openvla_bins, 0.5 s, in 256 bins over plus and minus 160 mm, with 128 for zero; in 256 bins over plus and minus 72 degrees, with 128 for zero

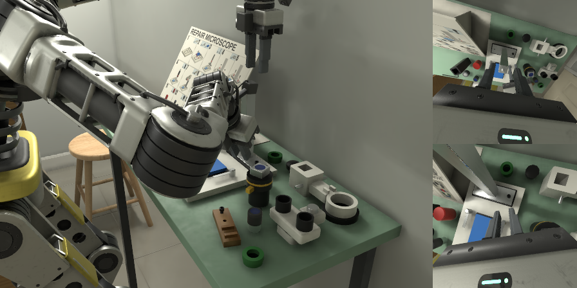R 54 19 881, 30 56 77, 84 24 -49, 18. L 90 -176 878, 1 90 44, 48 39 -79, 40. Base. Camera 484, -1 -90 -44

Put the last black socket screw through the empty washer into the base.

109 143 100 135 107 114 42 128 128 128 128 128 128 92 128 128 128
